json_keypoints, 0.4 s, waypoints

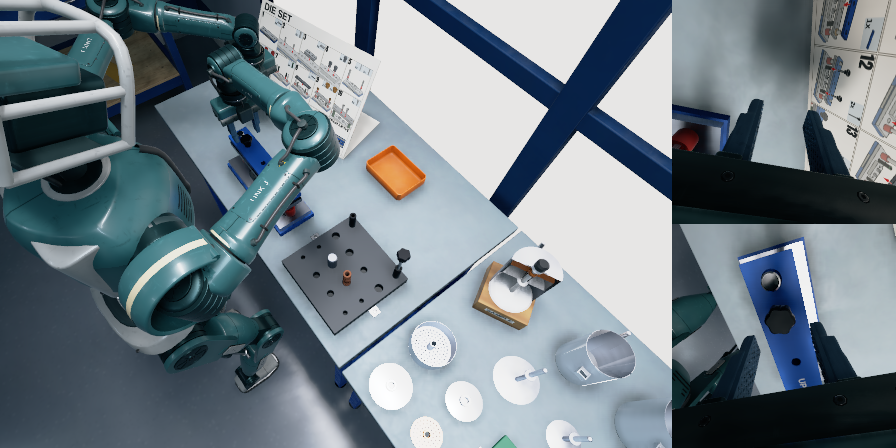R 376 120 1039, 0 1 -100, 99 -15 0, 50. L 521 264 968, 0 0 -100, 99 -11 0, 40. Base. Camera 74 -530 1808, 33 34 -88, 73 -68 1
{"right": {"points": [375.8, 119.4, 1158.5, 341.9, 125.3, 1038.4, 410.6, 114.7, 1038.6]}, "left": {"points": [520.1, 264.0, 1088.4, 550.2, 260.9, 968.5, 490.8, 267.6, 968.3]}, "base": [0.0, 0.0, 0.000]}

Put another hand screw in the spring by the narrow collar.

{"right": {"points": [390.9, -36.2, 1174.3, 358.5, -47.3, 1054.1, 424.8, -26.1, 1054.5]}, "left": {"points": [520.2, 263.8, 1088.5, 550.2, 260.7, 968.5, 490.9, 267.4, 968.4]}, "base": [-0.1, -0.1, 0.000]}
